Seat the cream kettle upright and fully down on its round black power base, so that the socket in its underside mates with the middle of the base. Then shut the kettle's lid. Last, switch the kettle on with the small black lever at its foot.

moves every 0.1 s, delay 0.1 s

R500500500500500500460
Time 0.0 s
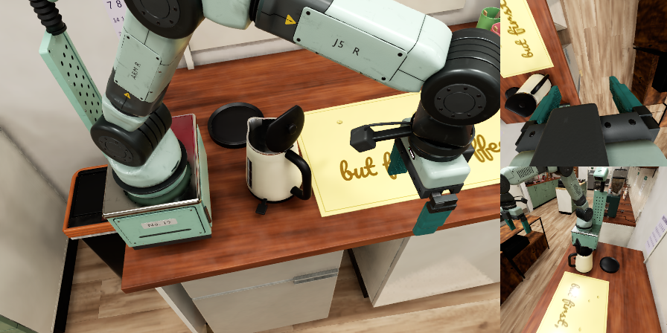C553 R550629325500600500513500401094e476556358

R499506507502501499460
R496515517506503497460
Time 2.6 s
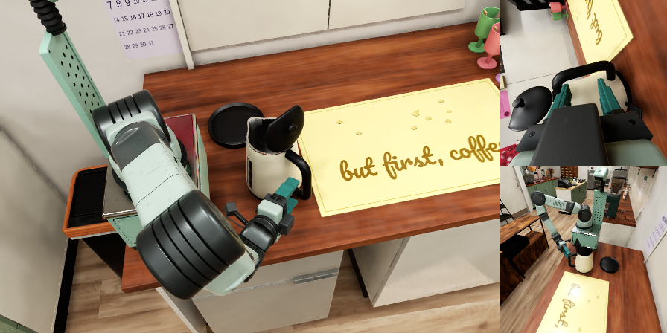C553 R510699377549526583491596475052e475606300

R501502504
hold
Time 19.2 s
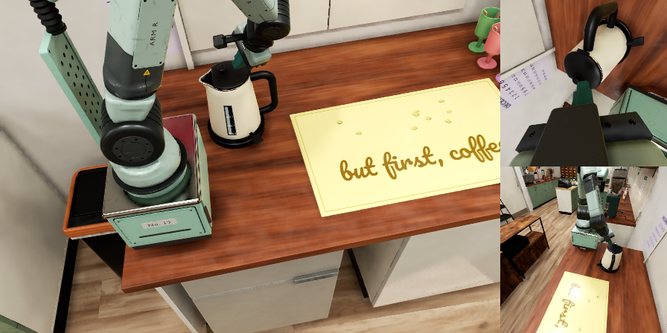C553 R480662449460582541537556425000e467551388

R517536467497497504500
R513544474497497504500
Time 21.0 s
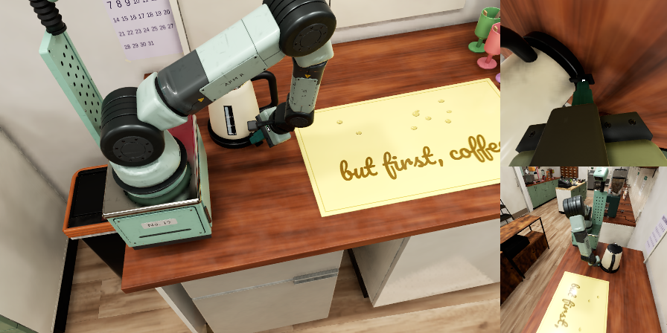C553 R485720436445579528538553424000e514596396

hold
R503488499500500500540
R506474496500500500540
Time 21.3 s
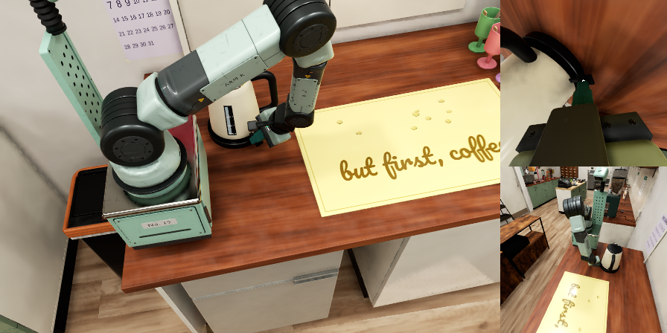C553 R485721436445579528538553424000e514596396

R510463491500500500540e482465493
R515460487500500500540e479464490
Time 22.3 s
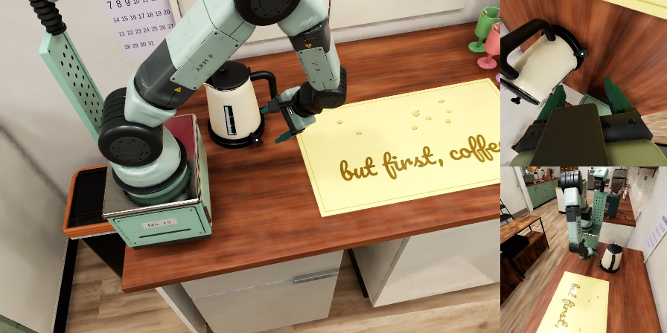C553 R500691423445579528537553424075e499573386

R500500500
hold
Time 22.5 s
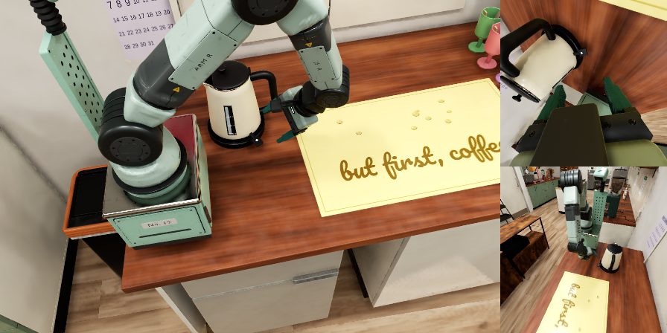C553 R500690422445579528537553424075e499572386

hold
hold
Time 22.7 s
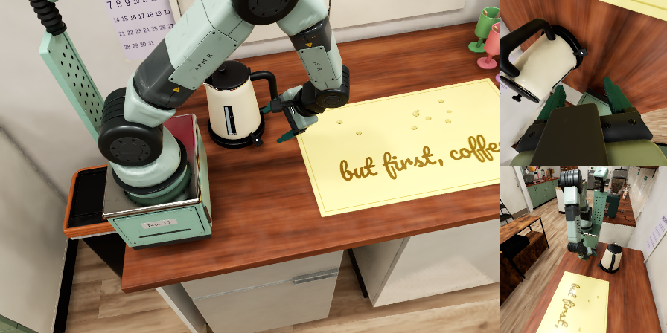C553 R500690422445579528537553424075e499572386

hold
hold
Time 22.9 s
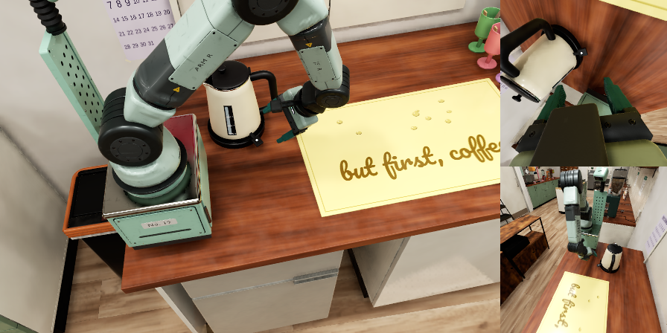C553 R500690422445579528537553424075e499572386

hold
hold
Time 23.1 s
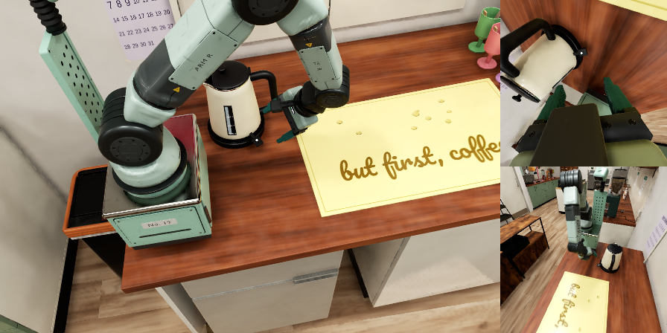C553 R500690422445579528537553424075e499572386

hold
hold
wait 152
done
